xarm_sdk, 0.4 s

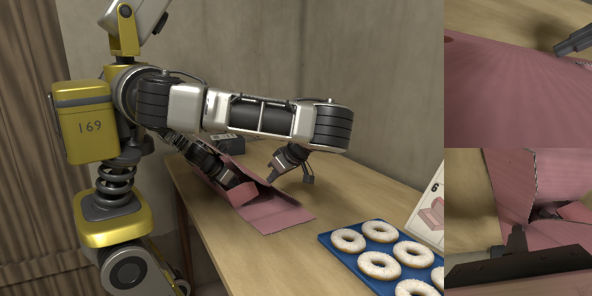R 430 -37 59, -15 62 -77, -97 -25 0, 0. L 366 34 18, 72 -6 -69, -8 -100 0, 110. Base. Camera -119 -773 477, 43 84 -32, 88 -47 -5
right.set_servo_cartesian([430.2, -37.1, 59.1, -179.7, 40.0, -75.5])
right.set_gripper_position(0)
left.set_servo_cartesian([366.1, 33.5, 18.3, 180.0, -46.2, -4.7])
left.set_gripper_position(846)
base.move(0.0, 0.0, 0.0)

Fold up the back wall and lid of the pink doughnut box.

right.set_servo_cartesian([422.6, -36.4, 45.6, -179.9, 40.0, -77.7])
left.set_servo_cartesian([365.6, 35.0, 11.1, 180.3, -45.2, -4.9])
